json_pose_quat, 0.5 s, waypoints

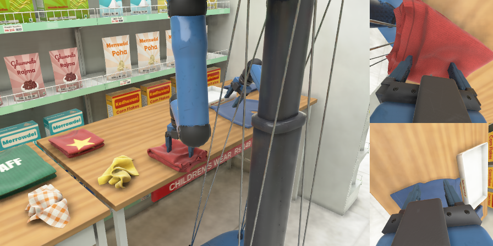R 398 -290 929, 47 20 -86, 88 -3 48, 60. L 267 125 824, 0 0 -100, 88 48 0, 94. Base. Camera -689 771 1454, 75 -53 -40, -58 -81 -1
{"right": {"position": [0.398, -0.290, 0.929], "rotation": [0.104, 0.674, 0.690, 0.244], "gripper": 0.060}, "left": {"position": [0.267, 0.125, 0.824], "rotation": [0.002, -0.511, -0.859, 0.000], "gripper": 0.094}, "base": [0.000, 0.000, 0.000]}

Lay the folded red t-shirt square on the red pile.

{"left": {"position": [0.285, 0.119, 0.824], "rotation": [0.001, -0.514, -0.858, -0.001]}, "base": [-0.016, 0.004, 0.008]}
